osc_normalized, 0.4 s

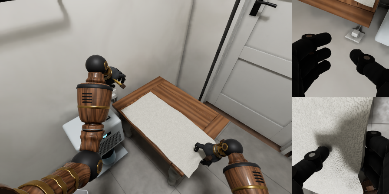R 483 -277 465, 27 28 -92, -65 -65 -39, 31, tips 0 -25 145, 23 24 147, 0 24 147, -23 24 147. L 708 189 771, 57 -7 -82, -62 62 -48, 26, tips 0 23 145, 23 -21 146, 0 -21 146, -23 -21 146. Head 3 46. Camera 131 4 1264, 70 3 -72, 5 -100 0

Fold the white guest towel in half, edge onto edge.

[-0.003, -0.001, 0.018, -0.185, 0.175, -0.001, 0.73, 0.000, 0.033, 0.000, 0.000, -0.035, 0.000, 0.000, -0.035, 0.000, 0.000, -0.035, 0.000, 0.000, 0.000, 0.000, 0.000, 0.000, 0.000, 0.58, 0.000, 0.000, 0.000, 0.000, 0.000, 0.000, 0.000, 0.000, 0.000, 0.000, 0.000, 0.000, 0.000, 0.000]
